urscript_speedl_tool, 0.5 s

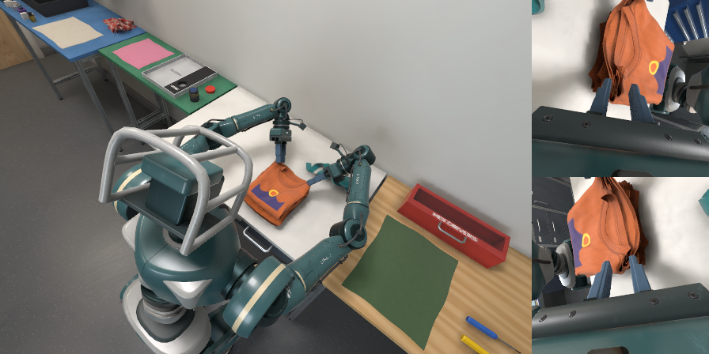R 253 802 597, -72 69 -8, 51 61 61, 28. L 133 799 696, 4 69 -72, -51 -60 -61, 29. Base. Camera 1690, 7 80 60, 100 -9 0

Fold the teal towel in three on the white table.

speedl(in_tool([0.021, -0.078, -0.125, -0.40, 0.00, -0.23]), a=5) # right
rq_move(92) # right
speedl(in_tool([0.021, 0.079, -0.124, 0.40, -0.01, 0.22]), a=5) # left
rq_move(92) # left
set_base([0.000, 0.000, 0.000])
